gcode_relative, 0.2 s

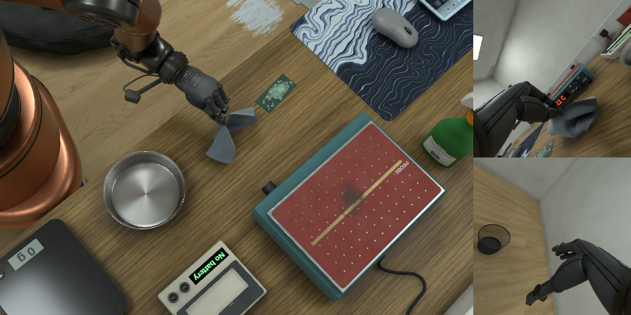R 537 16 993, 0 0 -100, 100 0 0, 81, tips 13 -10 103, 18 89 104, 3 90 105, -11 90 102. L 118 644 814, 34 55 -77, -40 -66 -64, 0, tips 13 -35 105, 14 -46 106, 6 -38 53, -8 -36 47. Camera 558 632 1775, -35 4 -93, -4 100 6

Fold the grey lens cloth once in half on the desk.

T2 G91 G1 X-0.4 Y0.2 Z-0.2 A-0.1 B-0.3 C-1.0 S0.2
